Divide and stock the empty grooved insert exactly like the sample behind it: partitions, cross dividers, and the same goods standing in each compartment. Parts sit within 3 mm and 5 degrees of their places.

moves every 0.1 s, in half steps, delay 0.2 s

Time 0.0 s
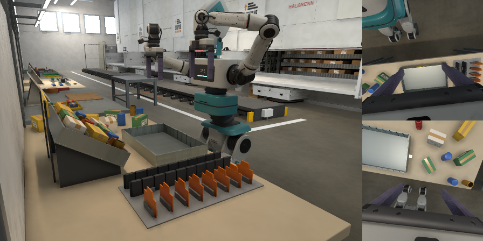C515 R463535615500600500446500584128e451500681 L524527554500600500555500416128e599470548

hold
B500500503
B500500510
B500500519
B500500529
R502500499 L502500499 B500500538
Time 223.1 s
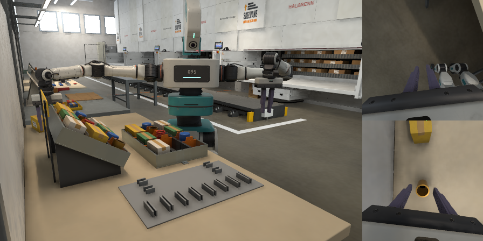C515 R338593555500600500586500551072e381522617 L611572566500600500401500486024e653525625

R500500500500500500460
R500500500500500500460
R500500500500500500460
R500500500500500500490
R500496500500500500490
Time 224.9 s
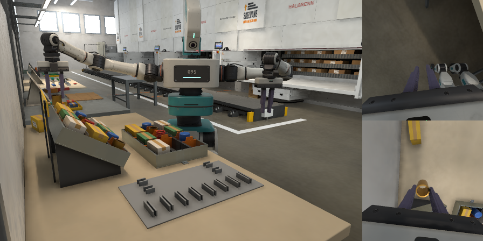C515 R354552550499600500586501551043e383511615 L610572566500600500401500486024e653525625

R606498469
R607500471
R607502471
R606504469e515482474
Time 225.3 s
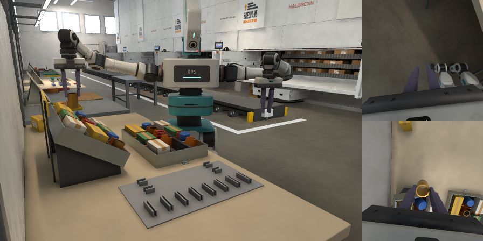C515 R377549544499600500586501551043e384510613 L610572566500600500401500486024e653524625

R606506469e519476469
R607506471e523476465
R607506471e527478460
R607504468e532476456
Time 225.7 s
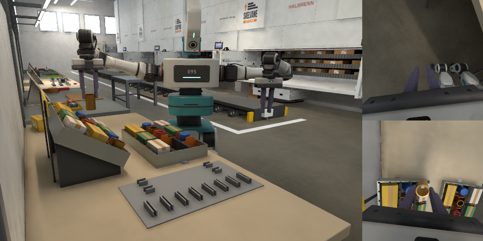C515 R399550537499600500586501551043e387506607 L610572566500600500401500486024e653524625

R607504468
R606504469
R604504470
R604502470
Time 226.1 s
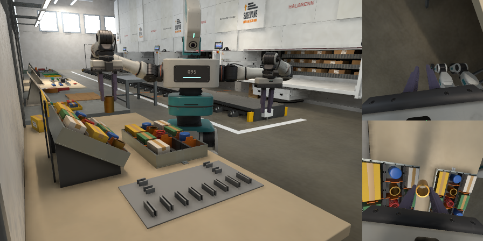C515 R423551530499600500586501551043e394501597 L610572566500600500401500486024e653525625

R605504472e556478450
R605504472e562480452
R604502470e566486451
R604502470e572490452
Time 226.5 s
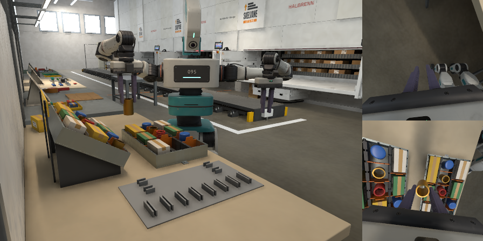C515 R446553524500600500586500551043e405496585 L610572566500600500401500486024e653524625

R604504470e577492454
R602504471e582496458
R602502471e587498462
R604502470e594504465
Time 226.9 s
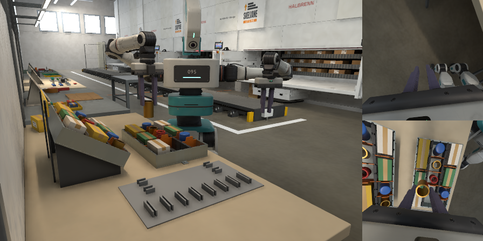C515 R472554516499600501586500551043e426494572 L610572566500600500401500486024e653525625

R604502470e600508470
R602504471e605512476
R601508469e611520482
R595524471e610532487
